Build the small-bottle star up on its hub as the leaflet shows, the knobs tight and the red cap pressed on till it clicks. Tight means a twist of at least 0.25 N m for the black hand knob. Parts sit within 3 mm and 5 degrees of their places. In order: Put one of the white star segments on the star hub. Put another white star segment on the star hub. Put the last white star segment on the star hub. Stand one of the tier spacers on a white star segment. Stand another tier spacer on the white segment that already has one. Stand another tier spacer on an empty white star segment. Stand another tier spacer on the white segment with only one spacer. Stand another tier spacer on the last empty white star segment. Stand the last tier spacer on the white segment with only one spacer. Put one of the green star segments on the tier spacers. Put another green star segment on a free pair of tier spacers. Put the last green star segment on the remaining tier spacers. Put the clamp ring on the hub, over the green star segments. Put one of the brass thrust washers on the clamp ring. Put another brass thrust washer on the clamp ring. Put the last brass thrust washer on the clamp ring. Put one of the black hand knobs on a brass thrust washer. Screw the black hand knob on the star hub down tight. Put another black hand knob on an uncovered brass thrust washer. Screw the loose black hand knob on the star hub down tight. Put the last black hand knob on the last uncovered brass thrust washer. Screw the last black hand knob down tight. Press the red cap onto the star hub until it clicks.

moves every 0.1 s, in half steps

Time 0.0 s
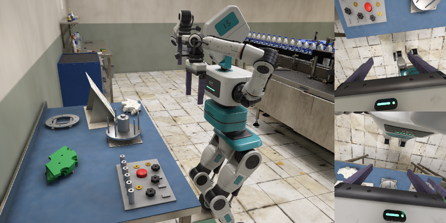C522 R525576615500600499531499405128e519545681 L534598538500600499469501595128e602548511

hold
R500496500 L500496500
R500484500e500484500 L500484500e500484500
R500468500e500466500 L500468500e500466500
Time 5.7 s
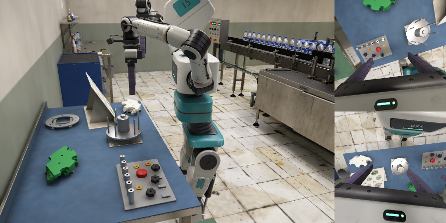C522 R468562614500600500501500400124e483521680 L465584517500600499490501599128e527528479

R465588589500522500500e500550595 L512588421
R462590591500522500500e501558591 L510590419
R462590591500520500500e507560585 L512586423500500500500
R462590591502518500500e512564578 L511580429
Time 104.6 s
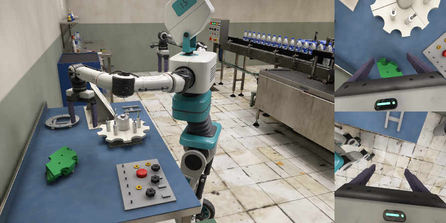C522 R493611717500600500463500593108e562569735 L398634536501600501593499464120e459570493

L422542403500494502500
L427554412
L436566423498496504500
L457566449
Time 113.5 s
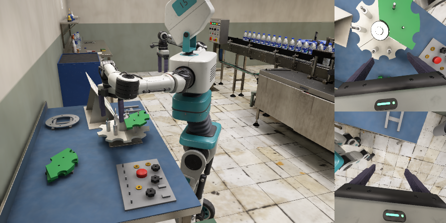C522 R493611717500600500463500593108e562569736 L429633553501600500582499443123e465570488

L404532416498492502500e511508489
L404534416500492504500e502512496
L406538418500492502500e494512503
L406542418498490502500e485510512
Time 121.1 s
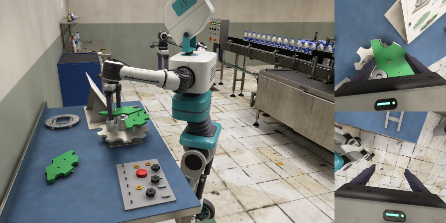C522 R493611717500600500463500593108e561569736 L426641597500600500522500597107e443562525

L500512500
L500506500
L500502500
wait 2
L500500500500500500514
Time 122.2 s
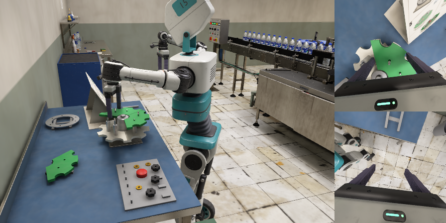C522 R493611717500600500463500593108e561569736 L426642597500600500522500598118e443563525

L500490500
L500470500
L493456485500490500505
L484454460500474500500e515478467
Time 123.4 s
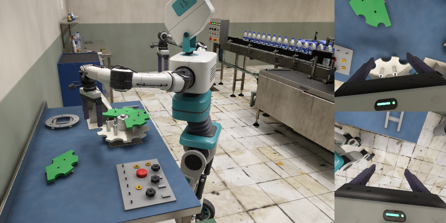C522 R493611717500600500463500593108e562569736 L406638549500600500423500564120e458565496

L447534376500432500500
L448536378498430502500
L448540378498426502500
L448544378498424500500
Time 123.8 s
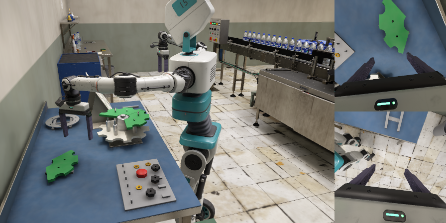C522 R493611717500600500463500593108e562569736 L395646522500600501401500515120e462570490

L452546384498422500500
L455546395498424502500e484512516
L461542413498438504500
L468540436498460504500
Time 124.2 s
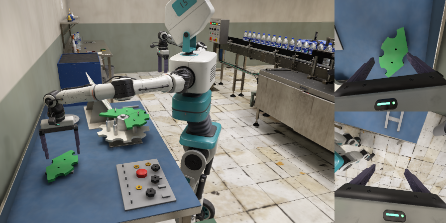C522 R493611717500600500463500593108e562569736 L386656499501600500408501461120e458574494

L480536462500480502500
L490526485
L496514498
L500506502
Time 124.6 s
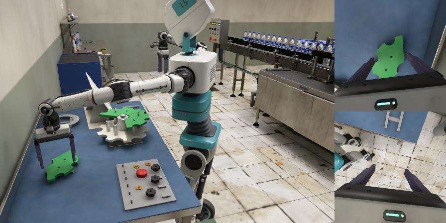C522 R493611717500600500463500593108e561569736 L383661493500600501412500453120e456577496

hold
hold
hold
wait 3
L500516500
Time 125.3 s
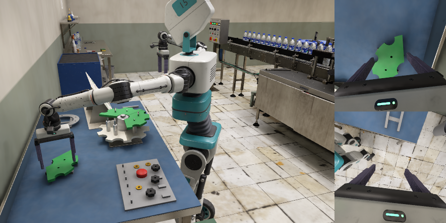C522 R493611717500600500463500593108e561569736 L383662494500600500412500453120e456577496

L500532500
L500532500
L500520500
hold
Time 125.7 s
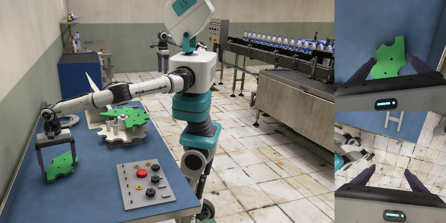C522 R493611717500600500463500593108e561569736 L383667493500600500412500453120e455580497

L500502500500500500460
L498500500500500500460
L500500500500500500460
L500500500
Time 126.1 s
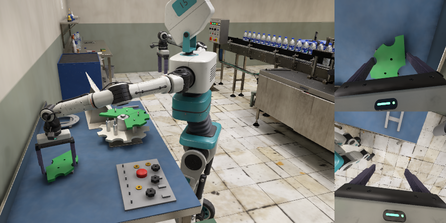C522 R493611717500600500463500593108e561569736 L383668494500600500412500453120e455580497

L500500500
L500500502500500500460
L500500502500500500490
L500500500500500500490
L500500500500500500490
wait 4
L500480502
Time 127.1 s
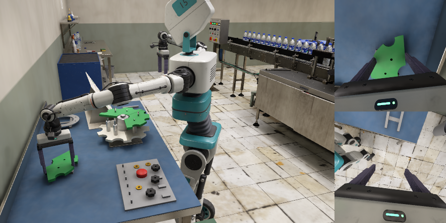C522 R493611717500600500463500593108e561569736 L383668493500600500412500453107e455580497

L503456506500504500500
L512426523500520500500
L522408542500540500500e525456472
L531404566500564500500e529454473
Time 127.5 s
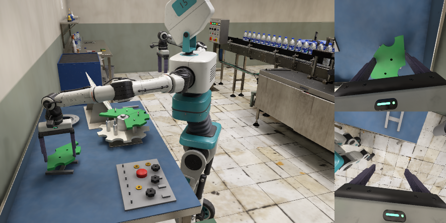C522 R493611716500600500463500593108e561569736 L385656497500600500407500463107e459573493

L540410581500582498500
L547418593500590498500
L550426604502590498500
L553434610500588498500
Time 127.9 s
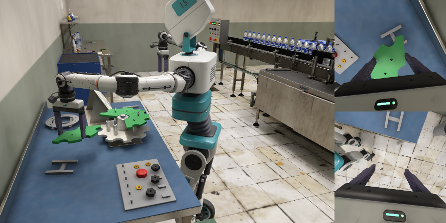C522 R493611717500600500463500593108e561569736 L395636518499600500405499531107e464568489

L556440614500588498500
L556448618500588496500e488472519
L556456618500590496500e479468530
L556466614500592496500e476474534
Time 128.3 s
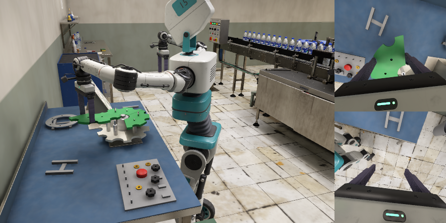C522 R493611717500600500463500593108e561569736 L405626540499600499437500578107e462562492

L555476610502592498500e474480536
L548486599502590498500e474484538
L541500587500582498500e474490538
L531520566500558498500e477498532
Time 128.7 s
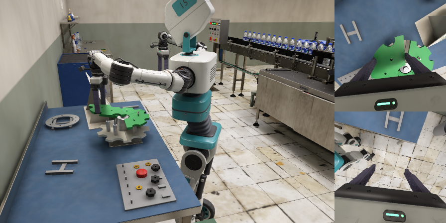C522 R493611717500600500463500593108e561569736 L417622564499600499508501600107e456559501

L522532544502534498500
L512530521502514498500
L505520507
L500508500
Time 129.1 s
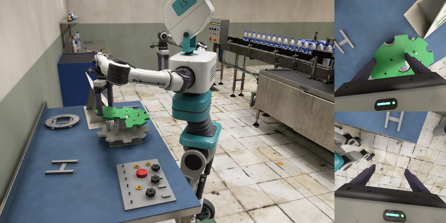C522 R493611717500600500463500593108e561569736 L420627570500600500524500597107e454560503

L500502500
hold
hold
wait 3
L500508500
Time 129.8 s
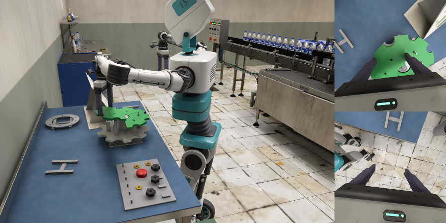C522 R493611717500600500463500593108e562569736 L420628570500600500523500597107e454560503

L500518498
L500520498
L500516500
L500516500
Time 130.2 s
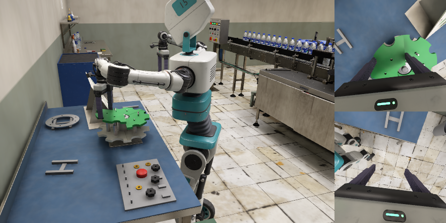C522 R493611717500600500463500593108e562569736 L420632570500600500523500597107e453562503

L500516500
L500516500
L502516500
L502516500
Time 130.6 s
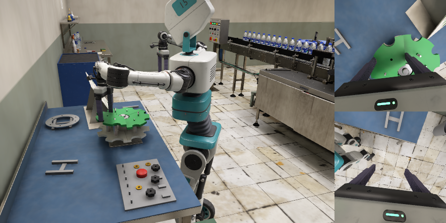C522 R493611717500600500463500593108e562569736 L420636570500600500523500597107e453563503

L500516500
L500514500
L500512500
hold
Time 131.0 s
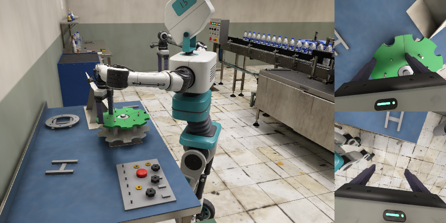C522 R493611717500600500463500593108e562569736 L420639570500600500523500597107e453565503

hold
hold
R500482500 L500500500500500500514
R500464500 L500496500500500500511
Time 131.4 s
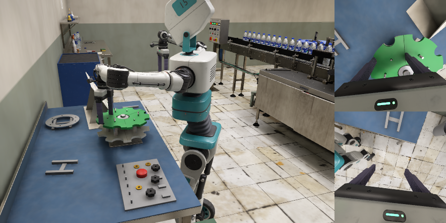C522 R493609717500600500462500593108e561569735 L420640570500600500523500597107e453565503

R500458500 L500476500
R500466500 L500454500e504478504
R502476500 L502448500
R500486500 L502452500
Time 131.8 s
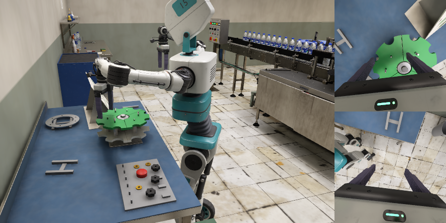C522 R494602717500600500463500593108e559567735 L420630570500600500523500597118e454561503

R500494500 L500466500
L498480500
R500500500
hold
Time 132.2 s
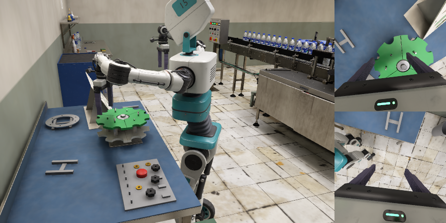C522 R493602717500600500463500593108e559566735 L420626570500600500523500597118e454560503

hold
B500500502
B500500507
B500500515
B500500523
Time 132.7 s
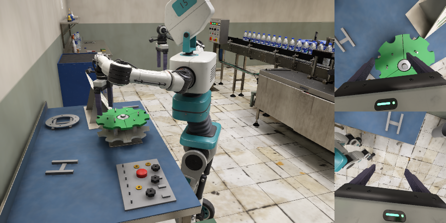C522 R492602716500600500461500592108e556566735 L421627568500600500522500598118e456560501

L500500498 B500500531
R498500500 B500500538
B500500545
B500500552
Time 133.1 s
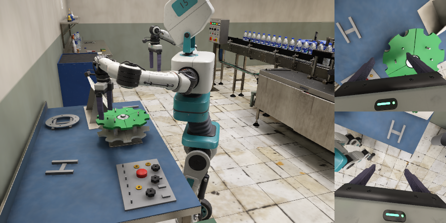C522 R478602708500600500450500587108e540566735 L425627553500600500510500600118e467560491

L500500498 B500500558
R500500498 B500500563
B500500568
B500500573
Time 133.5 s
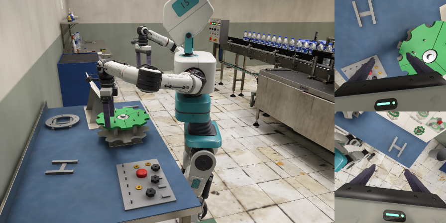C522 R458602693500600500435500576108e514566731 L436627530500600500491500600118e489560478

B500500576
L502500500 B500500579
B500500581
B500500582
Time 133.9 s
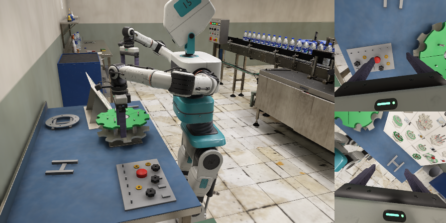C522 R438602669500600500419500558108e483566719 L455627506500600500467500595118e519560467

R498500498 B500500582
B500500583
R500500500 B500500582
B500500580
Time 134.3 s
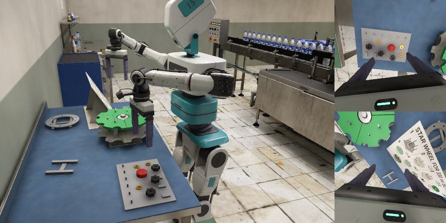C522 R424602639500600500407500536108e455566699 L481627485499600500445500583118e553560464

B501500577
L500500500 B501500574
B500500570
L500500500500500498500 B500500565
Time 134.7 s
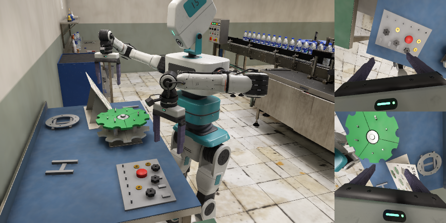C522 R418602613500600500401500517108e434566675 L504627474499600500429500571118e583560469

R502498502 B500500560
B500500554
B500500548
B500500541
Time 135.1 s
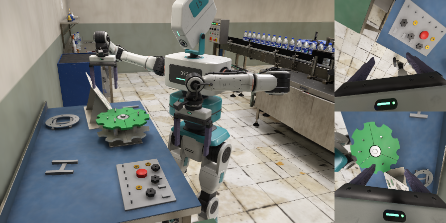C522 R417602588500600500400500497108e422566655 L529627468500600500417500556118e603560476

L498500500 B500500533
R498500502 B500500526
B500500518
R500500502 B500500511
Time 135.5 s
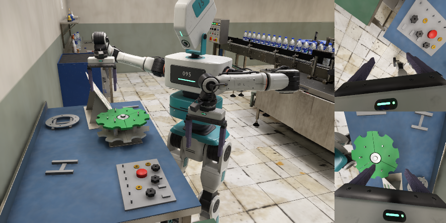C522 R418602578500600500401500490108e418566645 L539627467500600500413500549118e613560481

L498500502
hold
hold
hold
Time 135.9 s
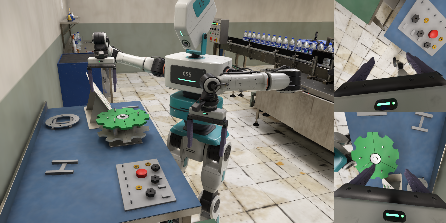C522 R419602576500600500401500488108e418566644 L540627467500600500412500548118e613560481

R500500500
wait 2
R477512494500506500460 L522490502
R451524489500512500460 L550478503
R425538486500520500460 L578466506
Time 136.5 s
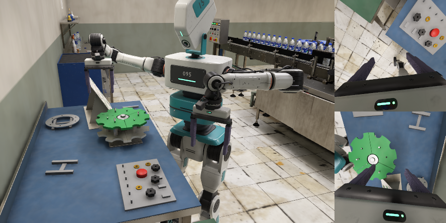C522 R415603575500600500400500492108e418567644 L544625467500600500412500548118e618560483

R405550486500528500500 L598458508
R392560493500532502460 L604454509
R389566501500534502473 L600456508
R390568513500532502500 L580466506500500498500
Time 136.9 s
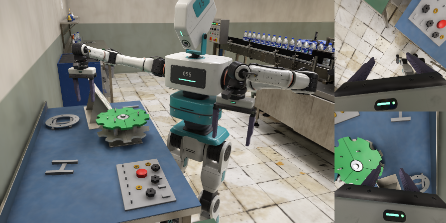C522 R394615574501600500401501512068e416570641 L564616469499600500412499548118e636565492

R393570527500530504500 L558476504
R399572542500530504500 L536484502
R408574553500530502500 L520492502
R417576566500530502500e505514515
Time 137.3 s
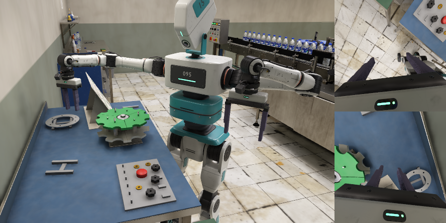C522 R372630581501600500406501535051e416574640 L575611470499600500412500548118e642568496

R424574577500530504500e504512519
R435572586498530504500
R444572591500530502500
R454568592500530502500
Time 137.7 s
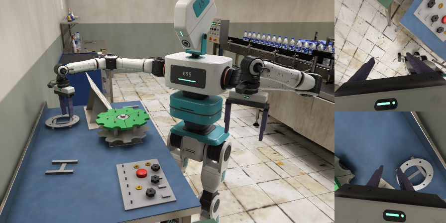C522 R357646598501600500417501555051e417577644 L576611470500600500412500548118e642567496

R463564585500528502500
R475554568500518502500
R485544545500508502500
R494530521
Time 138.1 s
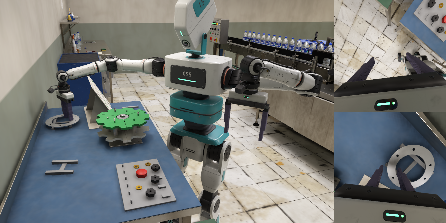C522 R350660615500600500427501569051e417580646 L576611470500600500412500548118e642567496

R497518508
R500508500
R500504500
hold
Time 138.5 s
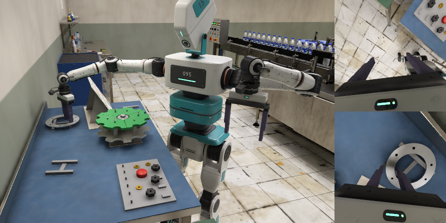C522 R350663616500600500427500569051e417581646 L576611470500600500412500548118e642567496

hold
hold
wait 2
R498518498
R498534496
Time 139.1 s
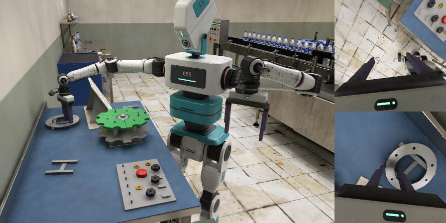C522 R350665616500600500427500569051e417581645 L576611470500600500412500548118e642567496

R498532496
R500520498
hold
R500502500500500500460
